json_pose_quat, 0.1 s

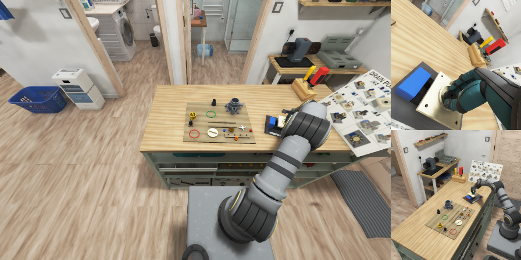R 535 -379 80, 1 -1 -100, 85 -53 1, 18, tips 13 23 104, 20 53 106, 5 54 106. Base. Head 0 53. Camera 14 158 678, 60 0 -80, 0 -100 0
{"arm": {"position": [0.535, -0.379, 0.080], "rotation": [0.004, 0.874, 0.487, 0.001], "gripper": 0.018, "thumb": [0.013, 0.023, 0.104], "index": [0.020, 0.053, 0.106], "middle": [0.005, 0.054, 0.106]}, "base": [0.000, 0.000, 0.000], "head": [-0.001, 0.924]}

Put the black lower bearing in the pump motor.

{"arm": {"position": [0.536, -0.377, 0.080], "gripper": 0.003, "thumb": [0.014, 0.029, 0.103], "index": [0.020, 0.050, 0.105], "middle": [0.005, 0.051, 0.105]}, "head": [0.001, 0.924]}
